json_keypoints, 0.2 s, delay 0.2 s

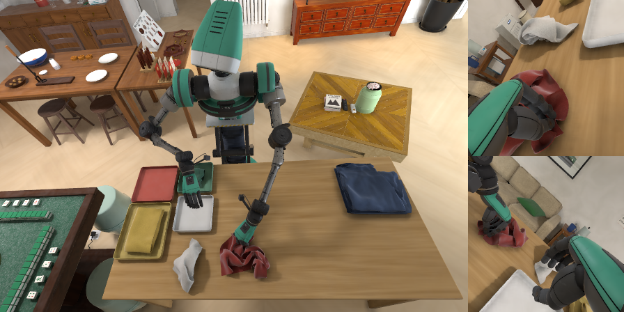R 526 -139 154, 33 9 -94, 91 24 34, 40, tips 15 19 124, 21 75 125, 4 74 125, -12 75 122, -28 77 109. L 654 52 16, 1 0 -100, -67 74 -1, 0, tips 14 -40 125, 23 -50 125, 4 -51 124, -13 -47 122, -28 -49 109. Base. Camera 1008 118 1108, -61 -8 -79, -1 100 -9
{"right": {"points": [486.4, -149.4, 266.6, 498.8, -145.9, 143.6, 553.5, -131.5, 164.3], "thumb": [15.1, 19.3, 124.2], "index": [21.1, 74.5, 125.0], "middle": [4.2, 74.5, 125.2], "ring": [-12.2, 75.0, 121.9], "little": [-27.8, 76.9, 109.3]}, "left": {"points": [652.7, 53.0, 136.1, 647.1, 59.9, 16.0, 660.4, 45.0, 16.2], "thumb": [14.1, -39.5, 124.7], "index": [23.2, -50.0, 125.3], "middle": [4.3, -50.7, 124.5], "ring": [-12.8, -46.8, 121.6], "little": [-28.0, -49.0, 109.3]}, "base": [0.0, 0.0, 0.000]}

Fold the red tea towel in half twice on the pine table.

{"right": {"points": [487.2, -149.5, 266.2, 499.5, -145.9, 143.1, 554.2, -131.5, 163.8], "thumb": [15.2, 19.2, 124.2], "index": [21.1, 74.1, 124.9], "middle": [4.2, 74.6, 125.2], "little": [-27.8, 76.6, 109.3]}, "left": {"points": [650.5, 56.1, 141.0, 645.2, 61.8, 20.8, 659.1, 46.6, 21.2], "thumb": [18.7, -72.1, 108.9], "index": [19.0, -34.2, 117.5], "middle": [4.8, -42.6, 120.5], "ring": [-12.8, -46.7, 121.6], "little": [-28.0, -48.9, 109.3]}, "base": [-0.1, 0.0, 0.000]}
